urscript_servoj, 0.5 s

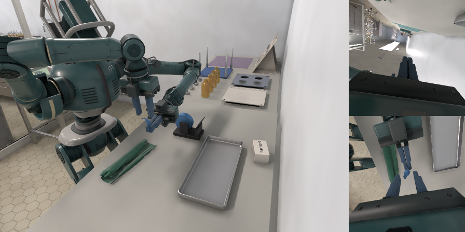R joints 133 21 -115 88 -46 83 -48, 443 -59 1112, -2 10 -100, 97 26 0, 34. L joints 83 45 -93 117 -47 3 129, 444 -44 1045, 26 -96 -12, 97 26 0, 2. Torso joints 354. Base. Camera 933 -485 1440, -57 67 -48, 77 63 -5
servoj([2.3219, 0.3655, -1.9992, 1.5393, -0.8020, 1.4411, -0.8456]) # right
rq_move(176) # right
servoj([1.4410, 0.7849, -1.6217, 2.0407, -0.8199, 0.0557, 2.2435]) # left
rq_move(251) # left
set_torso([0.354])
set_base([0.000, 0.000, 0.0000])

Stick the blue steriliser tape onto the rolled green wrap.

servoj([2.2932, 0.3723, -2.0119, 1.5826, -0.8321, 1.3914, -0.8265]) # right
rq_move(246) # left
